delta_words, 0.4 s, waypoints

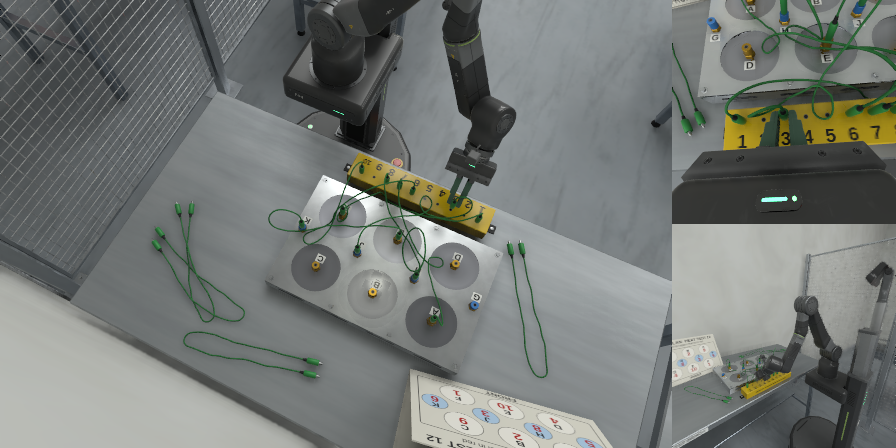R 296 1118 520, -28 76 -58, -90 0 44, 12. Base. Camera 1195, 0 93 38, 100 0 0

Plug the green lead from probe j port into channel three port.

R right 1 down 7 tipnear 1 close 12 B500500500
